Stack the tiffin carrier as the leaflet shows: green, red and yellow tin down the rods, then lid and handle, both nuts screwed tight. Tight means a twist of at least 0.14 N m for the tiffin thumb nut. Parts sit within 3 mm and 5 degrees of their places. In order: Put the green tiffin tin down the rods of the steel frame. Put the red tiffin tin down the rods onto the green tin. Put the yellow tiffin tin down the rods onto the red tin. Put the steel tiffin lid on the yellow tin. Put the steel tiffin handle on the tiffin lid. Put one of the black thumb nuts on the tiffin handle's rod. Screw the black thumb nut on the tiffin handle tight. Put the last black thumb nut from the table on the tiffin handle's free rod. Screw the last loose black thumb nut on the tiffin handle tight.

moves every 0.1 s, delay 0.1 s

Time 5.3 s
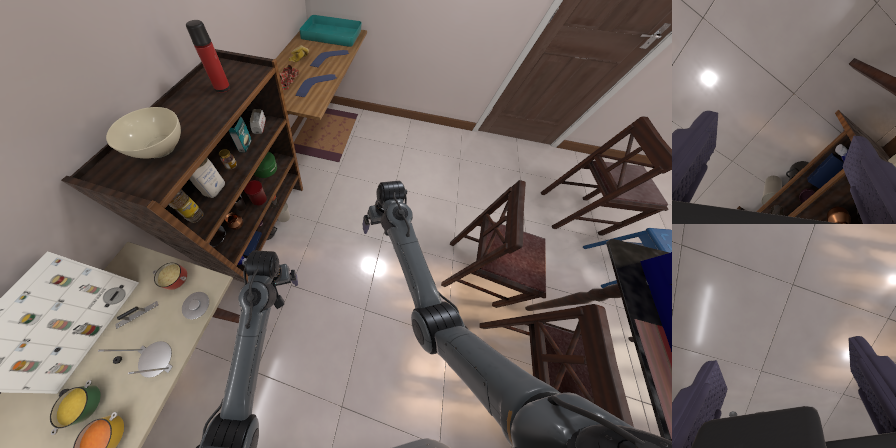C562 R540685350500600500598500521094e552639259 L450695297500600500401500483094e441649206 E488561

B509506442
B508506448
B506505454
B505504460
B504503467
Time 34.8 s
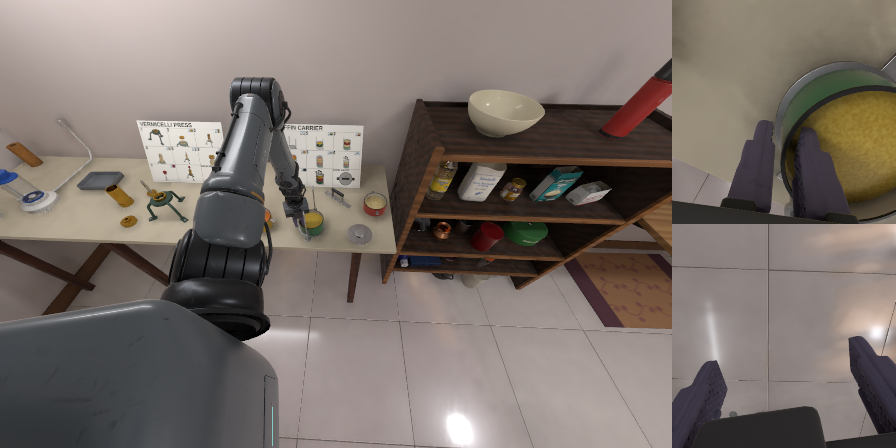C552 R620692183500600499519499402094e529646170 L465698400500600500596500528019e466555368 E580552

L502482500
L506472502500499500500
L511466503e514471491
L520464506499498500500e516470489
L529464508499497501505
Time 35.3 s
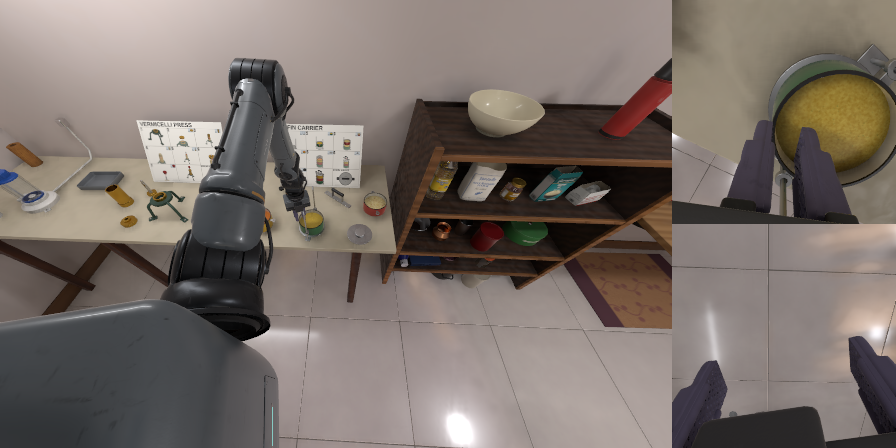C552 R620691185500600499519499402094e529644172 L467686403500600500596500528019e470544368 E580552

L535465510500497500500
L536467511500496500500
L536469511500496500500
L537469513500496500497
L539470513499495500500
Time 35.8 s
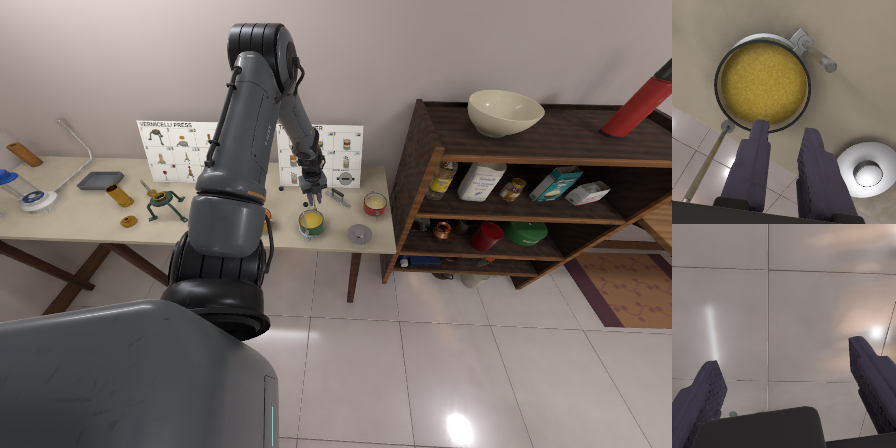C552 R620691185500600499519499402094e529644172 L485667408500600500594500535024e476532362 E580552

L541472513499495500500e515493493
L541474513500495500507
L541475513500496500500
L541476514500496500500
L541478514500496500500
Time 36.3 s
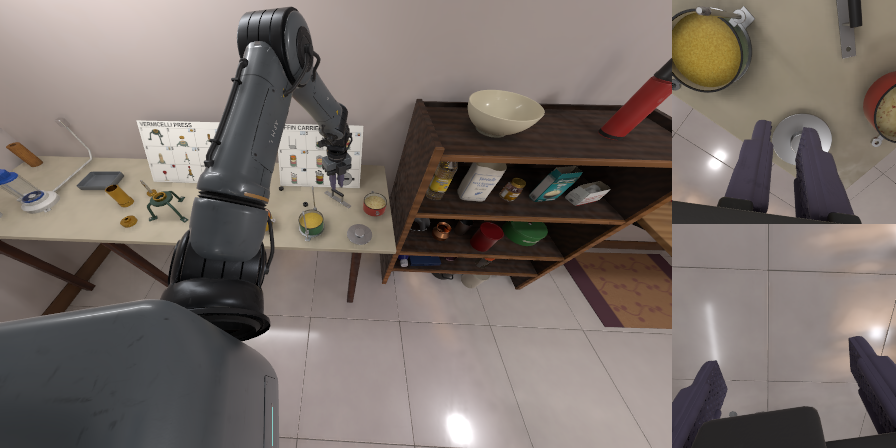C552 R620691185500600499519499402094e529644172 L508652416500600499590500543021e483528358 E580552

L542480515500496500500
L543481516500496500500
L541485515500497500500
L537490512500498500500
L528498509
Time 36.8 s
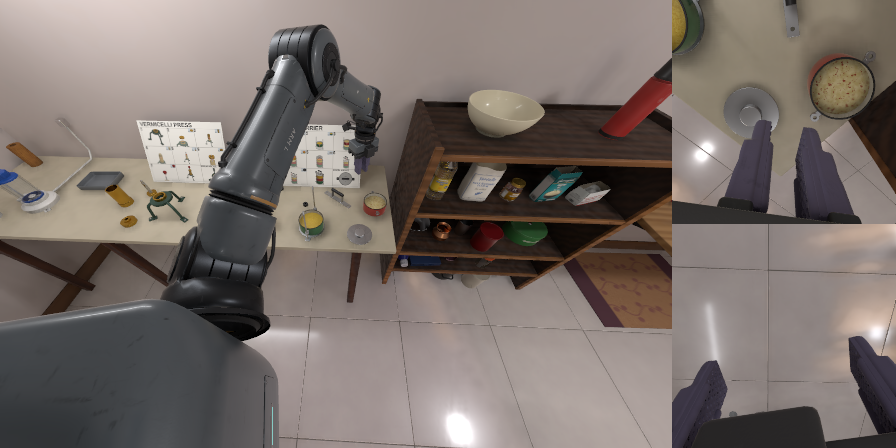C552 R620691185500600499519499402094e529644172 L531641424500600499587501549021e494534358 E580552

L520503506
L510503503501499499500
hold
L500500501500500500500
hold
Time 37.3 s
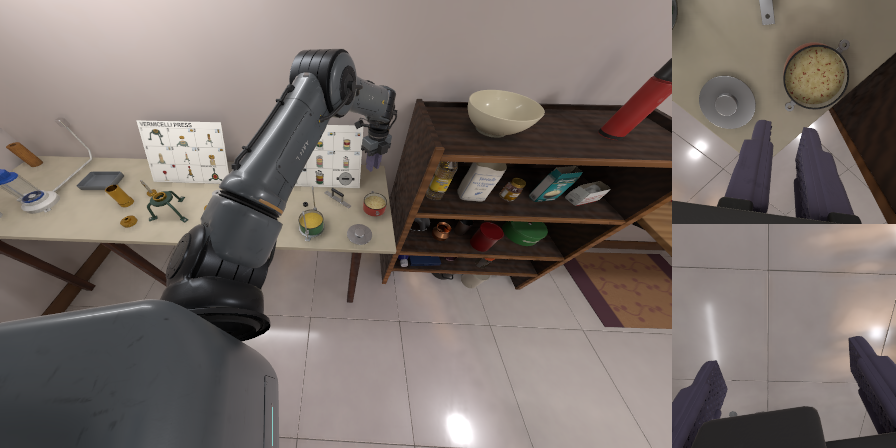C552 R620691185500600499519499402094e529644172 L540641426500600500586500551021e500539358 E580552

L500500500
hold
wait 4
R500501500 L499501500
R500505500e500505500 L499505500e501503499
R500511500e500511500 L500511500e501509499
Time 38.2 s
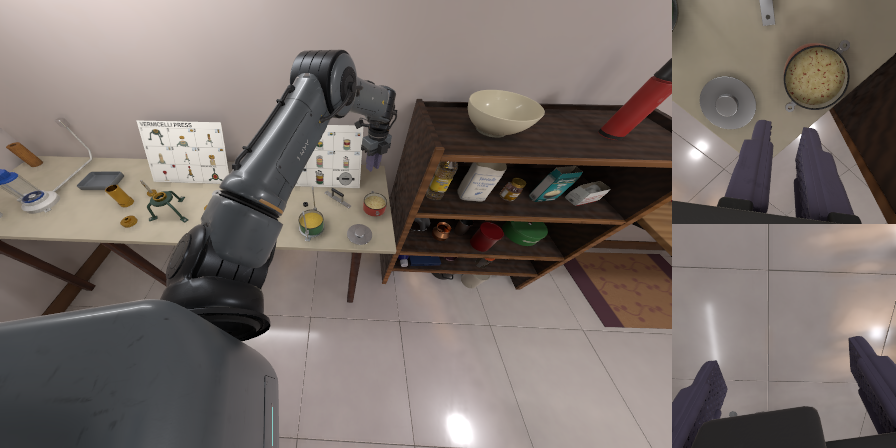C552 R620691185500600499519499402094e529644172 L540641427500600499586501551021e500540358 E580552

R499516500e500517500 L500516499e500515499
R500520500e500520500 L500520500e499519500
R500524500e500521500 L500524500e500523501
R500525500e500521500 L500525500e500523501
R500524500e499521500 L500524500e500522500
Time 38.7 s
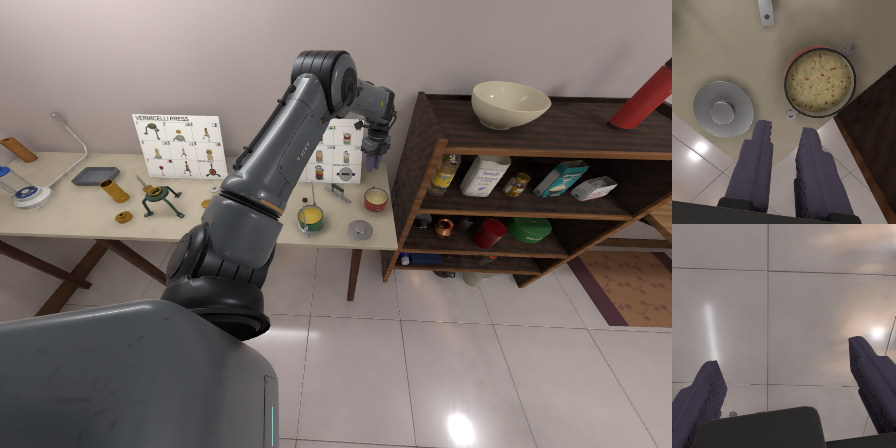C552 R618692186500600499519499402094e527644173 L537642427500600499586501551021e498540359 E580552

R500521500e500521500 L500522500e500521500
R500520500e500521500 L500521500e500520500
R501519500e500520500 L500519500e499519500
R500520500e500520500 L500519500e499519500
R500519500e500520500 L500519500e500519500
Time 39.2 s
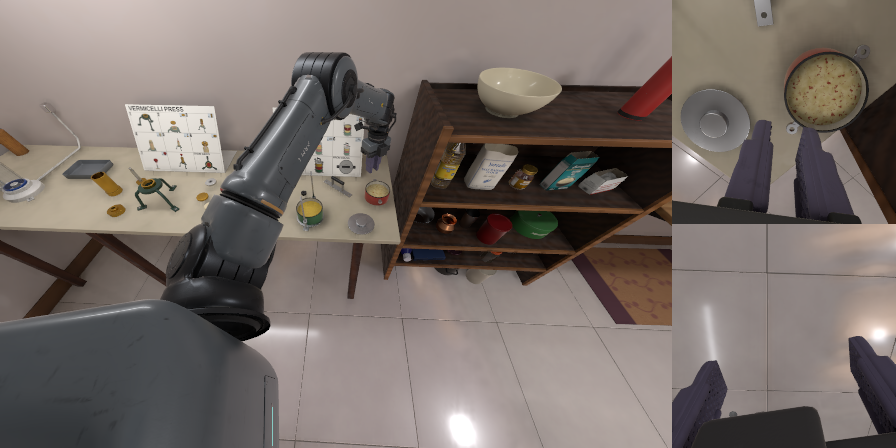C552 R615692184500600499518499402094e523644172 L536642426500600499587501550021e497540358 E580552

R500520500e500520500 L500520500e500520500
R500519500e500520500 L500519500e500519500
R500519500e500520500 L500519500e500519500
R500519500e500520500 L500520500e500519500
R500520500e500520500 L500520500e500520500
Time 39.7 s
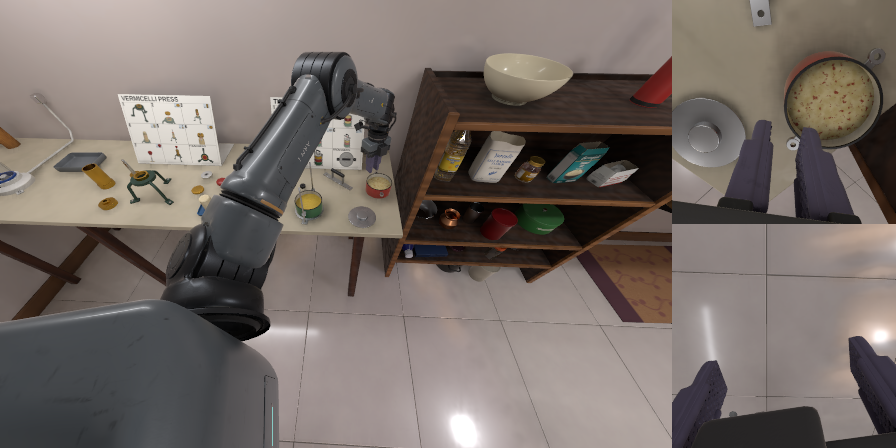C552 R614690185500600499519499402094e523642173 L534640427500600499586501551021e495538359 E580552

R500520500e500520500 L500520500e500520500
R500520500e500520500 L500519500e500519500
R500519500e500520500 L500519500e500519500
R500520500e500520500 L500520500e500520500
R500518500e500520500 L500518500e499519500
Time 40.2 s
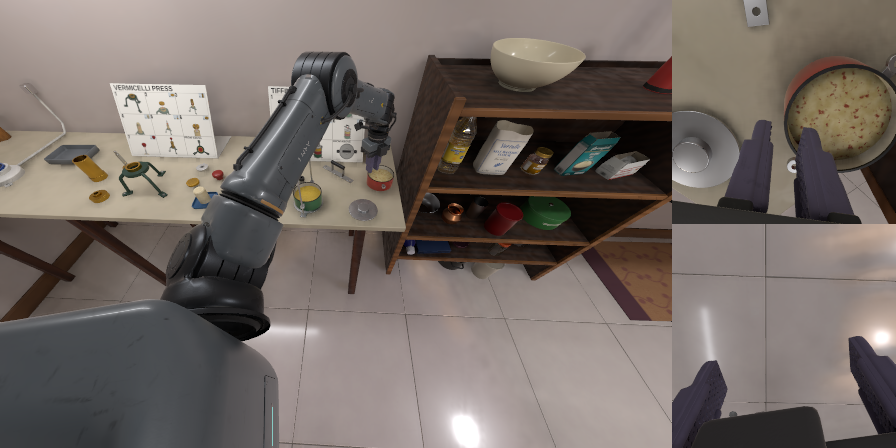C552 R618698186500600499519499402094e527650174 L537648428500600499586501551021e498546359 E580552

R500513500e501520500 L500514500e499516499
R500508500e501513500 L500508500e499510499
hold
hold
hold
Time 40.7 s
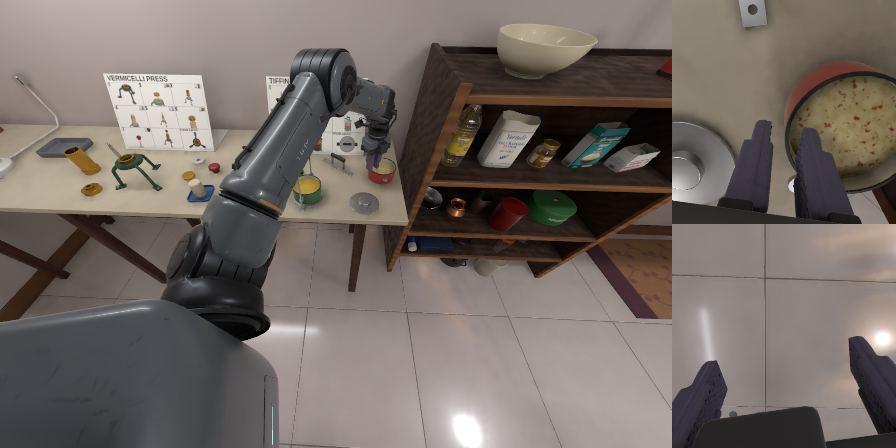C552 R613691183500600499518499402094e522644171 L533641425500600499586500550021e494539356 E580552

hold
hold
L500505502500499500500
L501510503500497500500
L501514502
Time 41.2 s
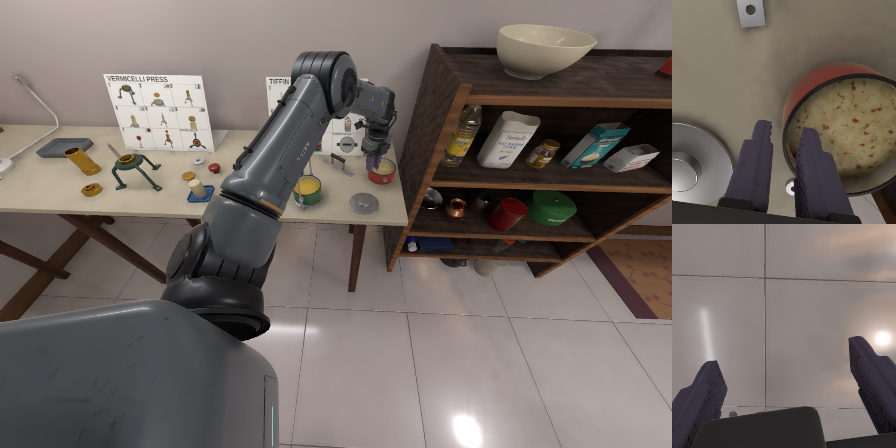C552 R618686188500600499520499402094e527639174 L535637429500600499585500553021e497535359 E580552

L500516500
L500513499
L500508500
L500504500
hold
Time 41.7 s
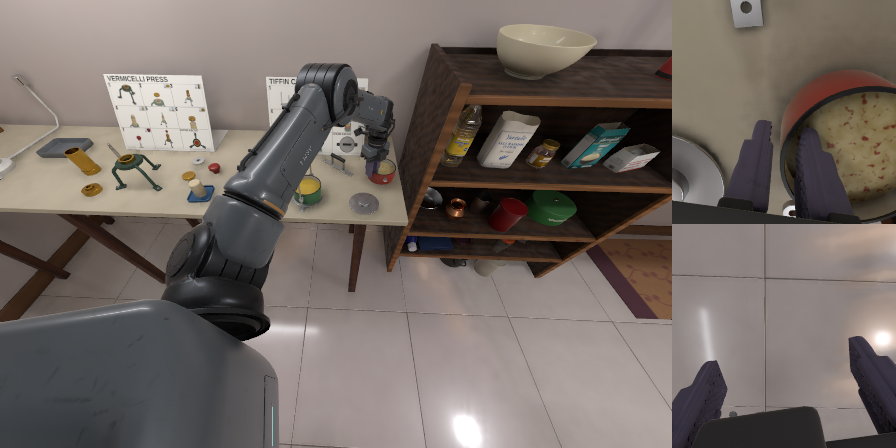C552 R618686188500600499520499402094e527639174 L535643429500600499584501554021e497540361 E580552

hold
L500501500500500500479
hold
hold
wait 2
L499502500
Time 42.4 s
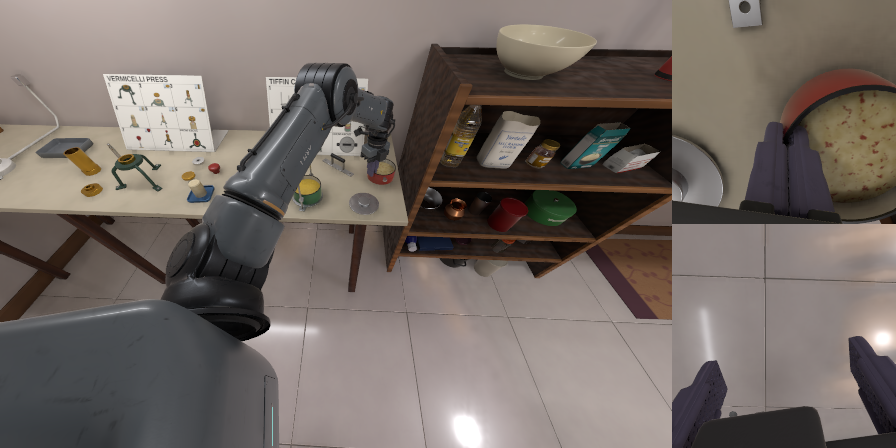C552 R618686188500600499520499402094e527639174 L535643429500600500584500554005e497540361 E580552

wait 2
R500499500 L499501500
R500496500e500496500 L499497500e500496500
R500491500e500491500 L499492500e500490500
R500486500e500485500 L501485500e500484500
R501481501e500481500 L502480501e500480500
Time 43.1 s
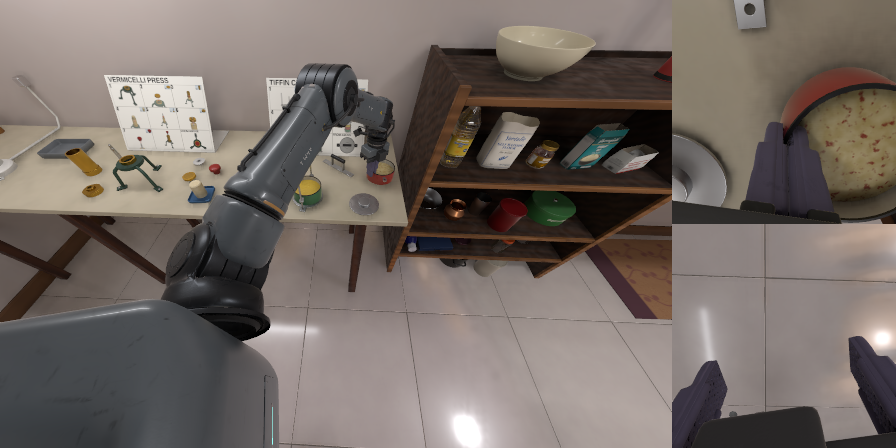C552 R613690183500600499518499402094e522644171 L533648425499600499585501553005e495544358 E580552

R501478501e500479500 L502474501e499476499
R500475500e500479500 L501471501e498474499
R499475500e500479500 L501473501501500499500e498475499
R500477500e501479500 L500476501e499477499
R501481501e501480500 L500479501e500479500
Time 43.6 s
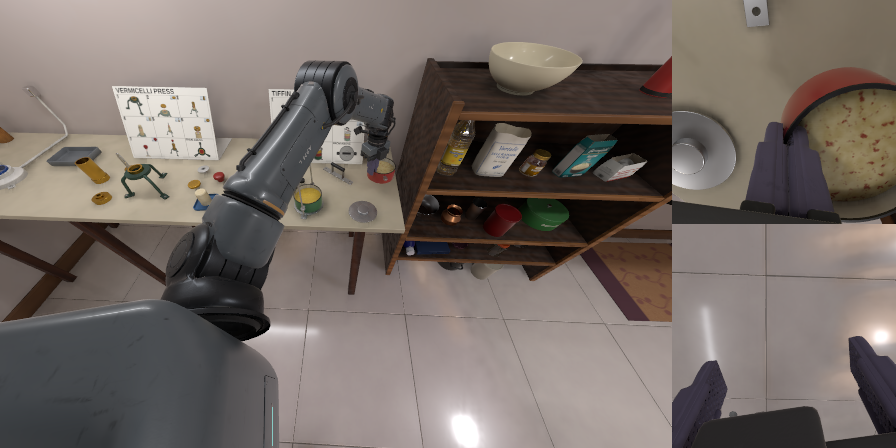C552 R615688184500600499519499402094e524643171 L534646426500600499585501553005e496543358 E580552

R501481501e500480500 L501480501e500480500
R500481500e500480500 L500480501e500480500
R500480500e500480500 L500479500e499479500
R500481501e500480500 L500479500e499480500
R500481501e500480500 L501480501e499481501
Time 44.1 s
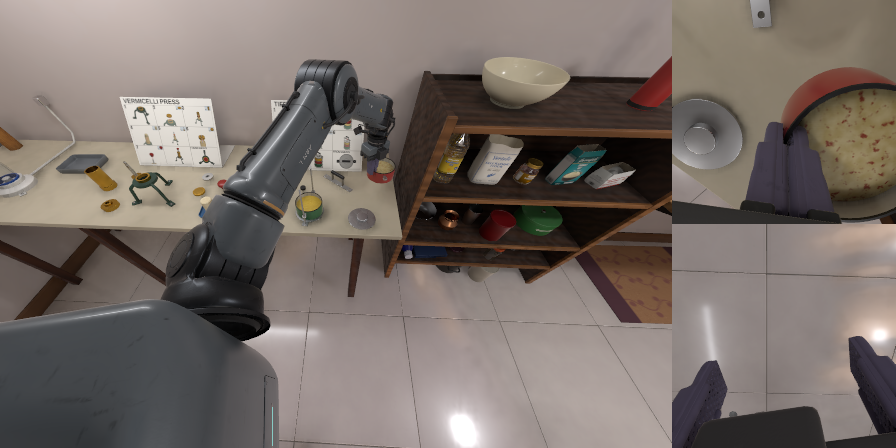C552 R611686183500600499518499402094e520641172 L534644426500600500585501552005e495540359 E580552

R500480500e500480500 L501479501e500480500
R500480500e500480500 L500479501e500480500
R500480500e500480500 L500478500e499479500
R500481501e500480500 L500479500e499480500
R500481501e500480500 L501479501e500480500
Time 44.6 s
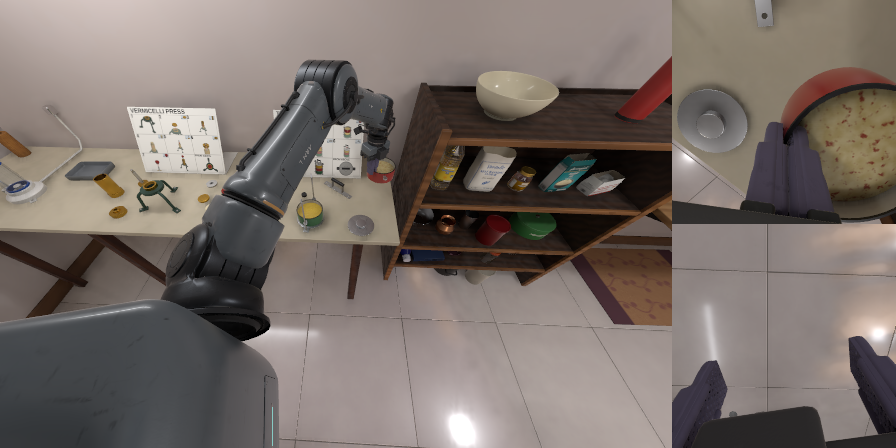C552 R613688187500600499519499402094e522643175 L531645429500600500584501554005e493542361 E580552

R500480500e500480500 L501479501e500480500
R501480500e500480500 L501479501e500480500
R501481500e500480500 L500480500e499480500
R500481501e500480500 L500480500e499480500
R500481501e500480500 L500480501e500480500
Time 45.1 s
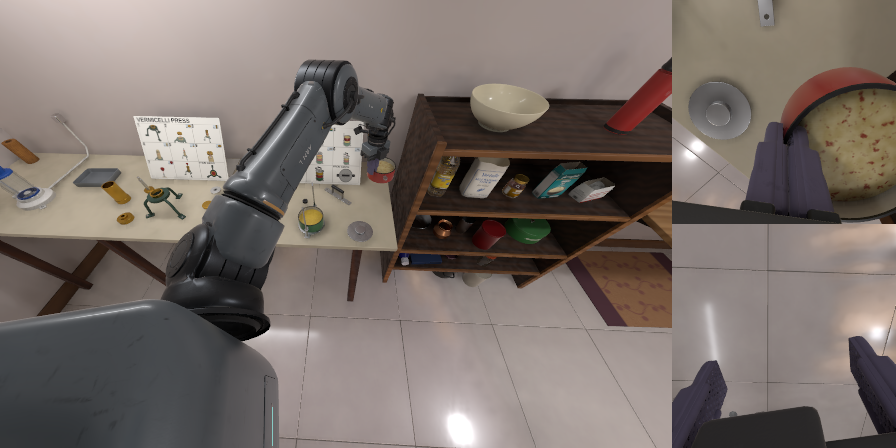C552 R617688188500600499519499402094e526643175 L536646430500600500585501553005e498542362 E580552

R500480500e500480500 L500479501e500480500
R500480500e500480500 L501479501e499480500
R500483500e499480500 L501481500e500481501
R500488501e499481501 L500486500e500484501
R500492501e500487501 L500491500e500490501
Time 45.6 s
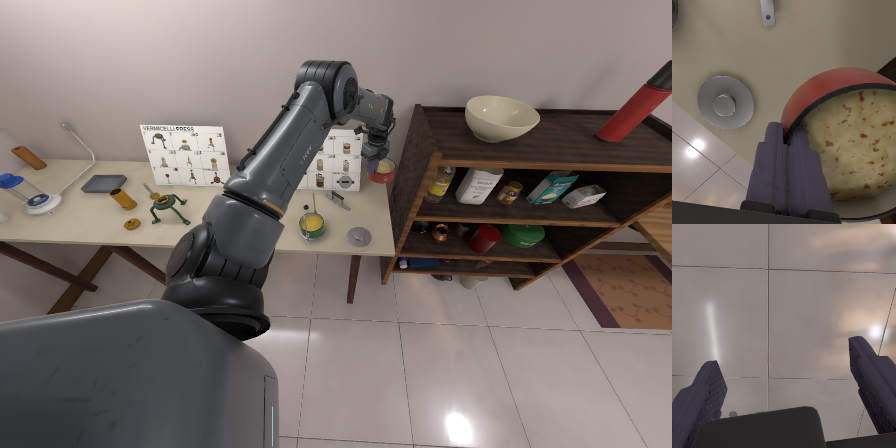C552 R617689186500600499520499402094e526644173 L534647427500600500584500554005e497543359 E580552

hold
hold
hold
hold
hold
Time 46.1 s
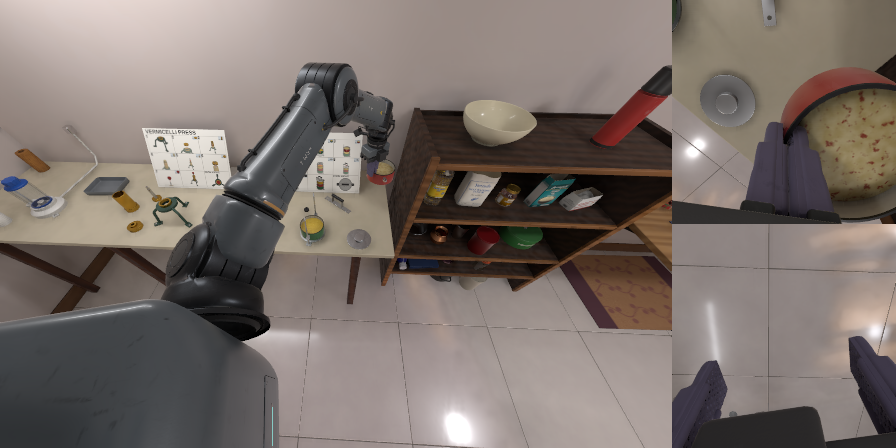C553 R617693187500600499521499402094e526646173 L532651427500600500584501555005e495547359 E580552

L497495494
L493492487
L485493479500502499500
L477497472500503500500
L469500468500503500500
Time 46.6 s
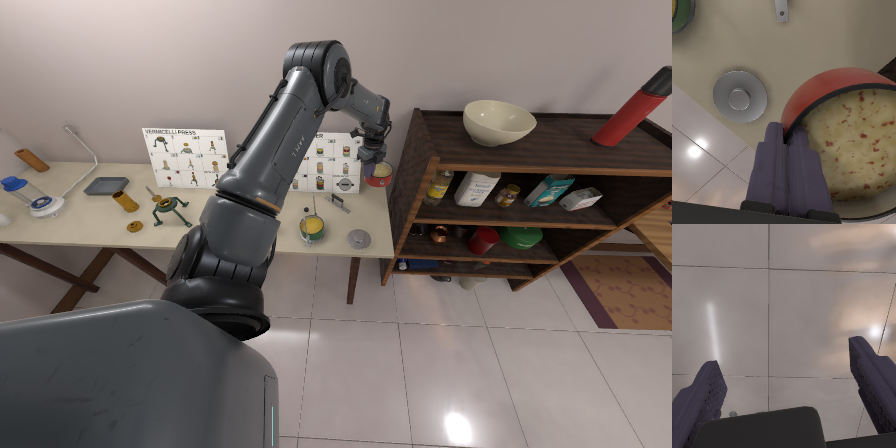C552 R618692183500600499518499402094e526645171 L533647418500600500586500551005e496538356 E580552

L463502467500504500500
L459504470500505500500e478475492
L458505474500505500500
L456506478500505500500
L453507482500506500500e470490500
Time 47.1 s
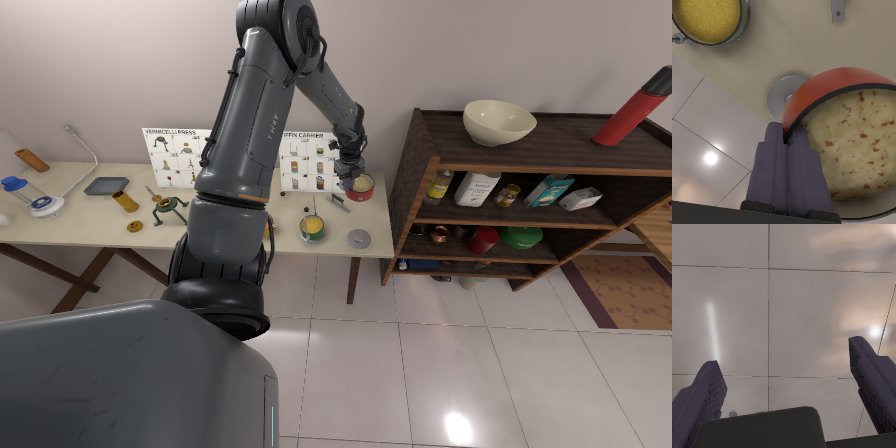C553 R617692183500600499518499402094e526645171 L512650402500600500590500544005e483523352 E580552

L451509486500506500500e470494502
L450511491500506500500e477497502
L450511496500505500500e483499502
L451511501500505500500e485502503
L451511506500505500500e487506505
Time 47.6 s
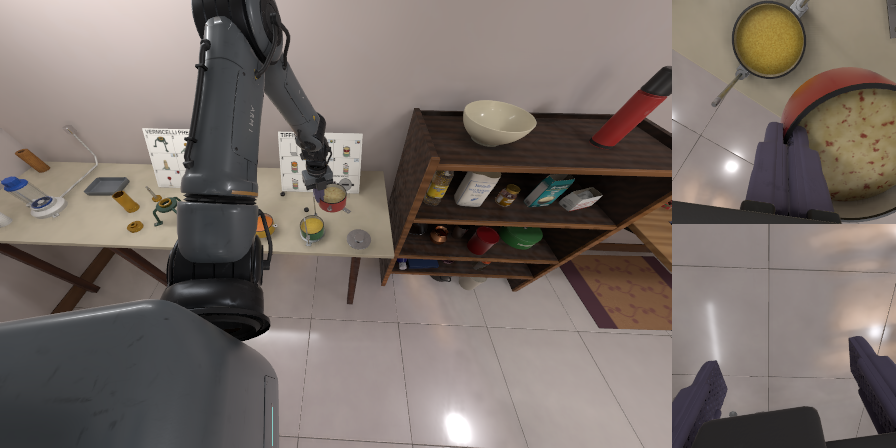C553 R617692183500600499518499402094e526645171 L485656396500600500594500534005e470520353 E580552

L453512510500504500500e487510507
L457514513500503499500e488513510
L464515513501502499500e490516511
L480516508501501500500e493515510
L496516502
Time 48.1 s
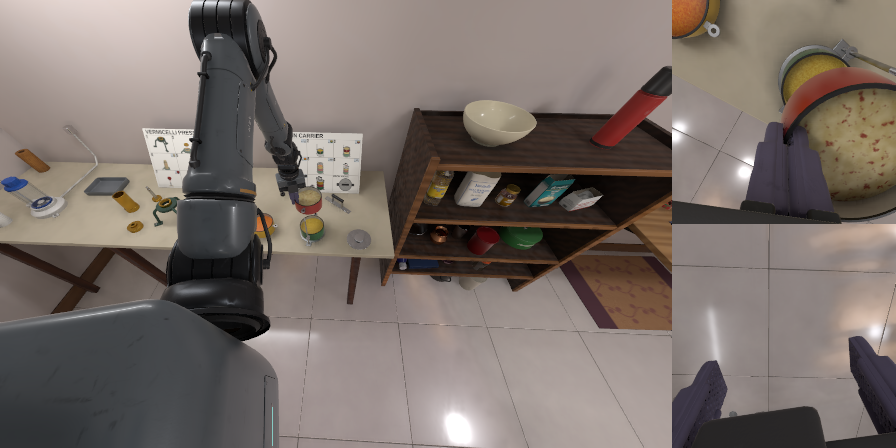C553 R617693187500600500521500402094e526647173 L456666402500600500595500530005e459528358 E580552

L502510500
hold
hold
hold
hold
L501499500
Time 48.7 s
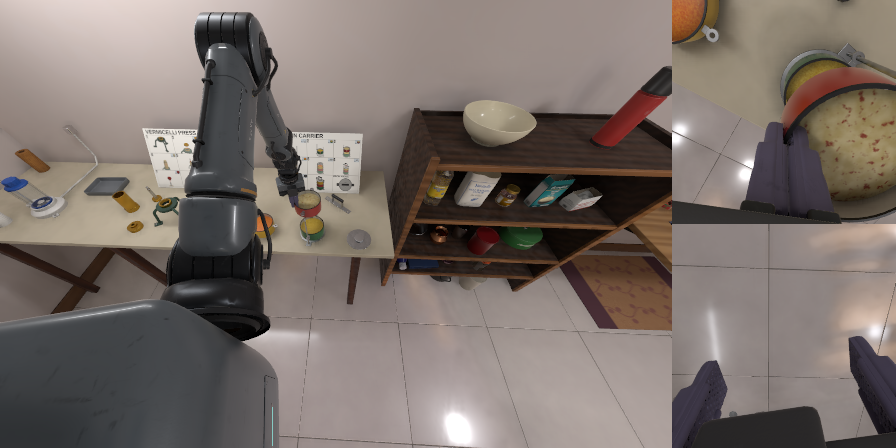C552 R617692183500600499518499402094e526645171 L462668402499600500596501528005e463530360 E580552

hold
hold
L501499501
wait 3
L501502498
L501505496
L501506496
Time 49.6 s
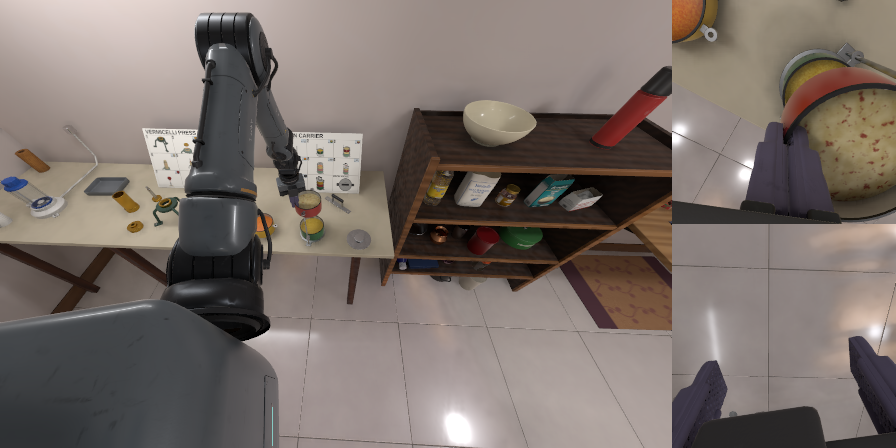C553 R617692183500600499518499402094e526645171 L462669402500600500596501528005e463530360 E580552

R500500500 L501505498
L502504500
L502503500
L501503500
L500503501
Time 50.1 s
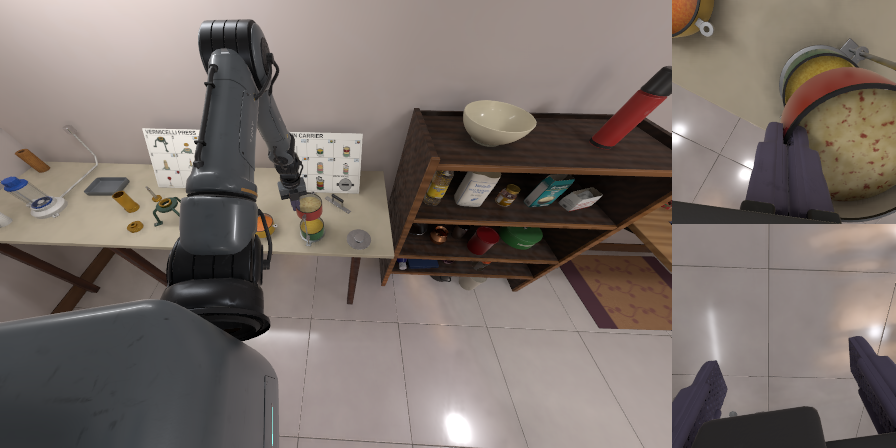C553 R617692183500600499518499402094e526645171 L463672401499600500596501528005e463532361 E580552

L500502501
hold
hold
hold
L500502500
L500505500
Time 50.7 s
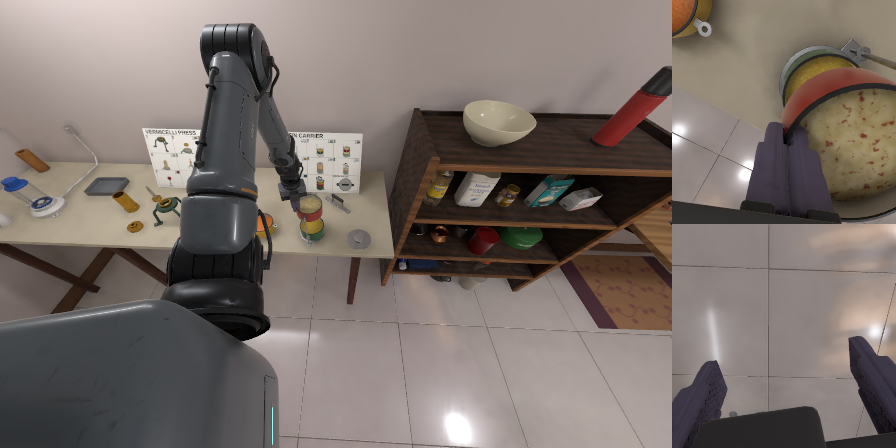C553 R617692183500600499518499402094e526645171 L463674401499600500596501528005e462534362 E580552

L500505499
L500504499
L499502500
L498500501
L499500502
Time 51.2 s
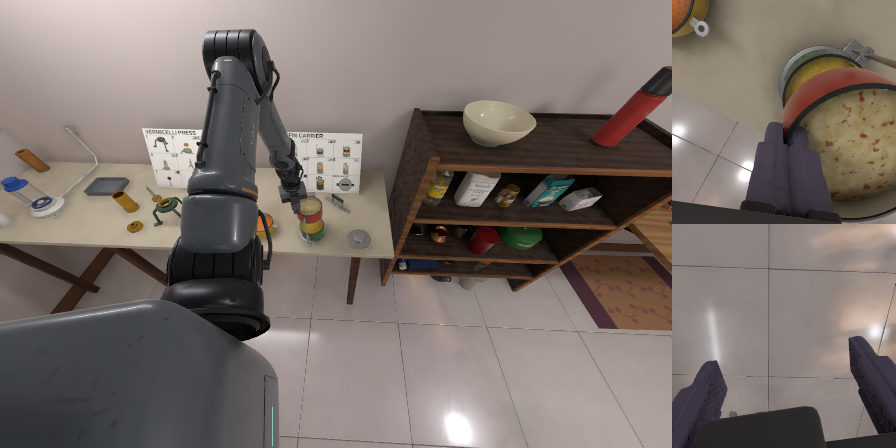C552 R618692183500600499518499402094e526645171 L463676400500600500596500527005e462536363 E580552

L500500502
L501500501
L502500500
L501500499
L500501498
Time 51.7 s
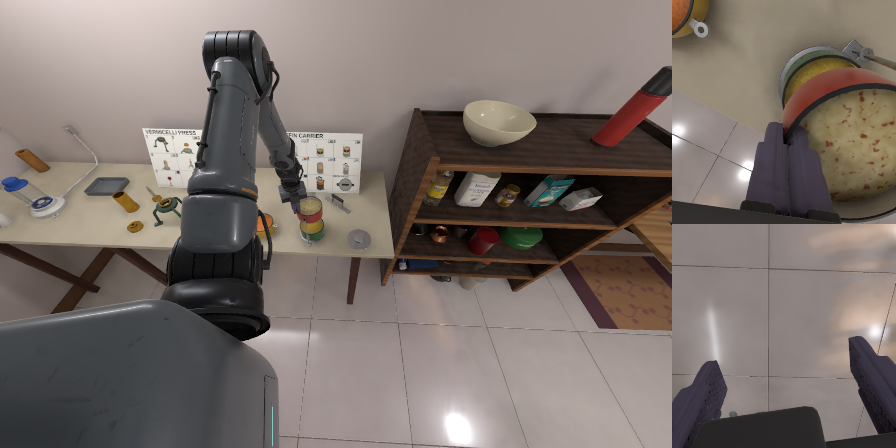C553 R617693187500600499521499402094e526647173 L457678401500600500595500530005e457537363 E580552

L499501500
L499501501
L500502501
L500503501
L500502501
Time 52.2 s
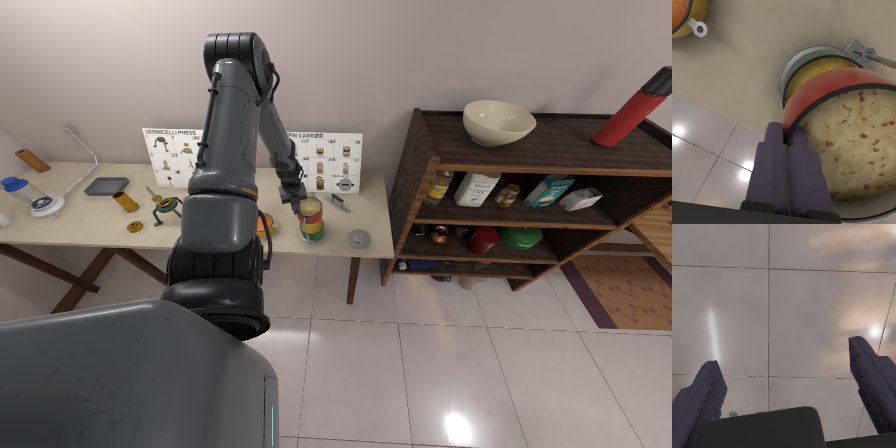C553 R617692183500600499518499402094e526645171 L463678400500600500596501527005e462537363 E580552

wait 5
L499498501
hold
hold
L500513500
L501527500
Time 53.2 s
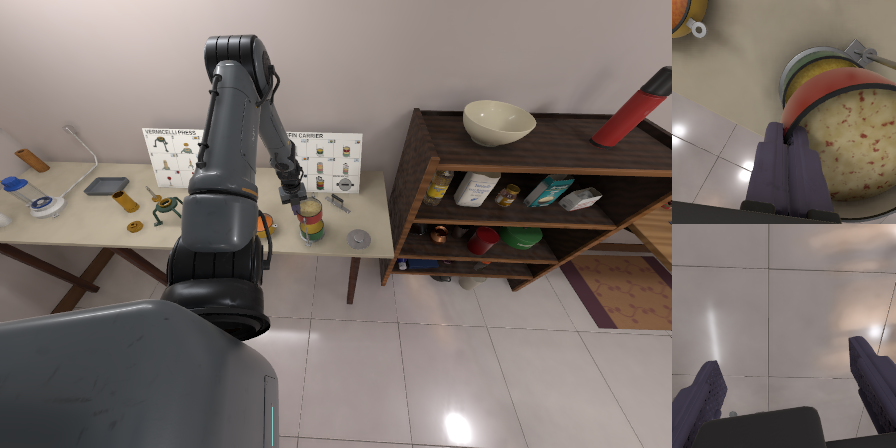C553 R618692183500600499518499402094e526645171 L463679401500600500596500527005e462538363 E580552

L501532499
L501529500
L500520501
L499511501
L499505501
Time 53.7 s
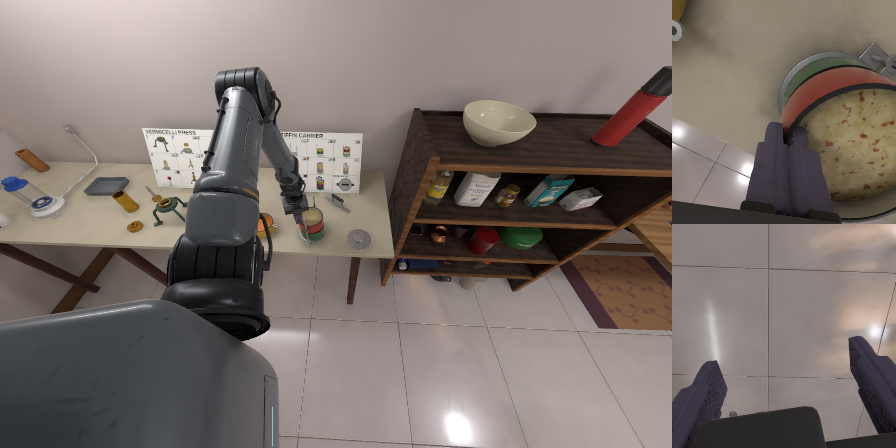C553 R617692182500600499518499402094e526645171 L463694401500600500596501527005e459551368 E580552

L500503501
hold
L500500501
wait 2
L500500500500500500515
L500500500500500500514
hold
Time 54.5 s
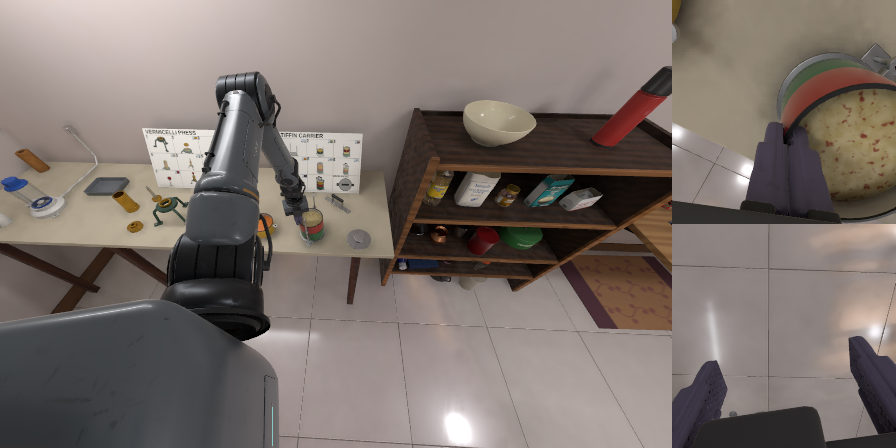C553 R617692183500600499518499402094e526645171 L463695401500600500596500527005e458553368 E580552

hold
hold
L500500500
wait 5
L500500499
hold
L500500500
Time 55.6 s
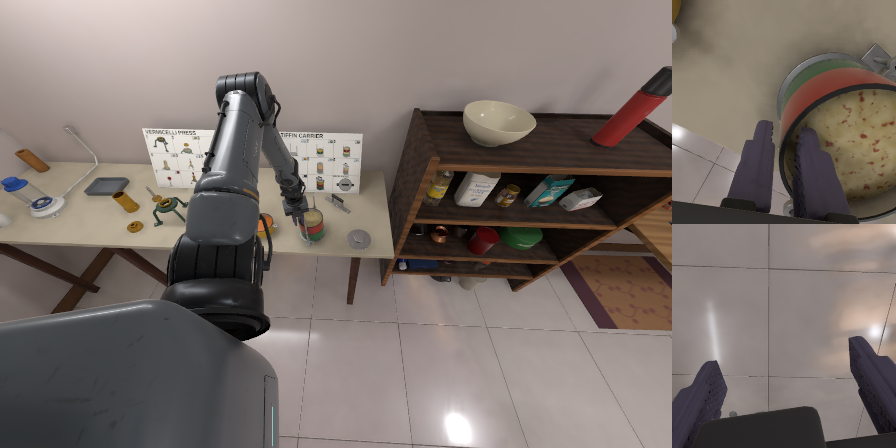C552 R617692183500600499518499402094e526645171 L463695401500600500596500527019e458553368 E580552

hold
L500499500
L500491500
L499483500500499500500
L492482499500495500500
L484487498500490500500
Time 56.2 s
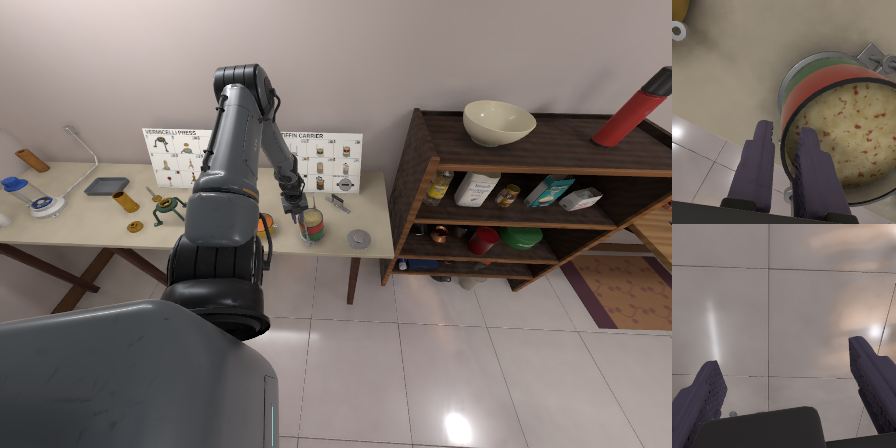C552 R618692183500600499518499402094e526645171 L462691401500600500596500529019e459549368 E580552

L480493498500485500500
L479499498500482500500
L480502498500481500500
L481504498499481500505
L484504499499481500500
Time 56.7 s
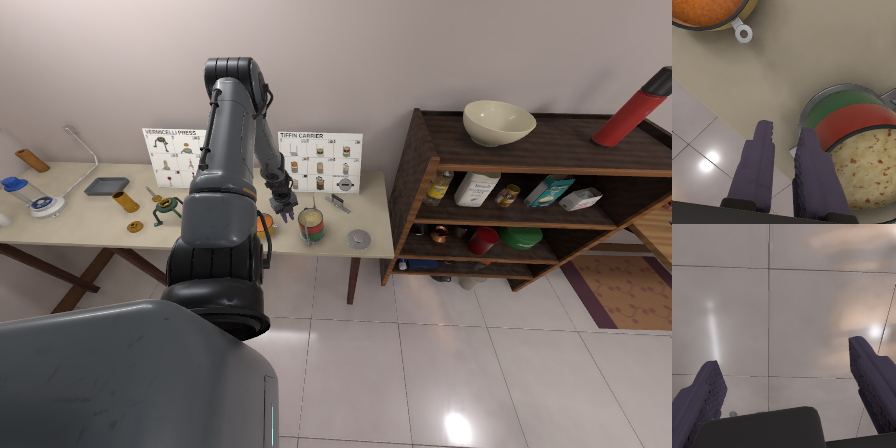C552 R617692183500600499518499402094e526645171 L451689399500600500582500557019e456546366 E580552

L485504499500481500500
L485504499501481500500
L486505499500481500497
L486505498500481500500
L486505498500481500500
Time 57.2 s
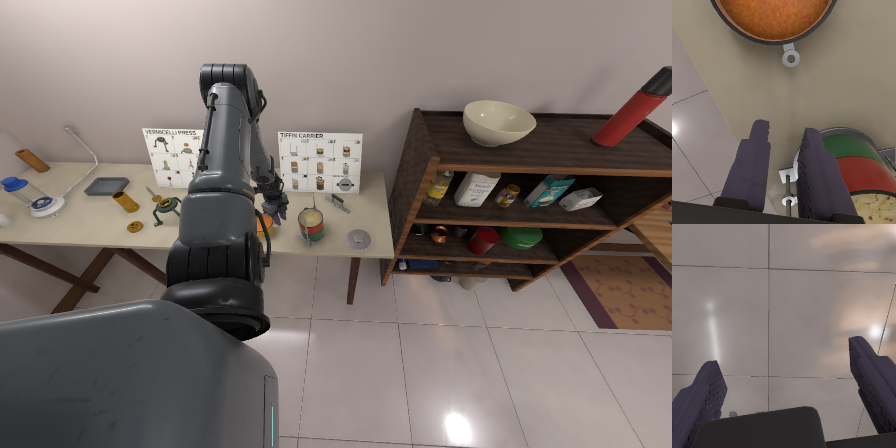C552 R617692183500600499518499402094e526645171 L443691398500600499557500582024e453548367 E580552

L486504499500482500500
L486504500500482500500
L486505499500481500500
L486506498500481500500
L485506498500481500500
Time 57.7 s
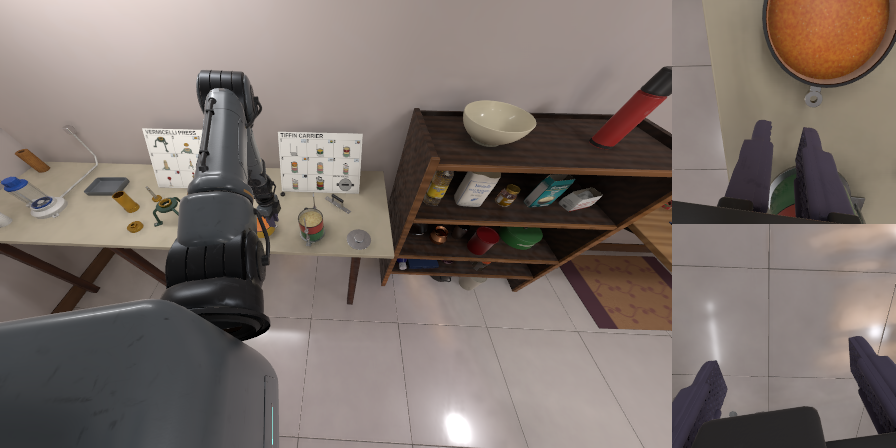C552 R617692183500600499518499402094e526645171 L435694397500600500524500597021e450551367 E580552

L485505499500481500500
L484506499500481500500
L483507499500482500500
L483508498500483500500
L483509497500485500500
